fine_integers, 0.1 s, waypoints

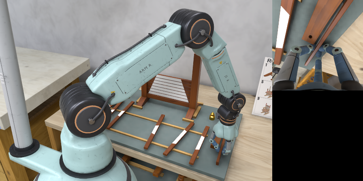R 396 -335 32, 0 0 -100, -1 -100 0, 4, tips 0 -13 146, 6 7 143, -5 7 144. Base. Camera -459 -393 787, 77 40 -50, 45 -89 -3
39636,-33544,3201,31381,-140,-6,374,0,-1273,14575,555,676,14347,-450,677,14351,0,0,0

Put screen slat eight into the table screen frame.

39237,-33532,4849,31398,11,-93,3172,0,1766,12469,-2323,-1336,11453,2336,-1339,11460,-1,-12,1
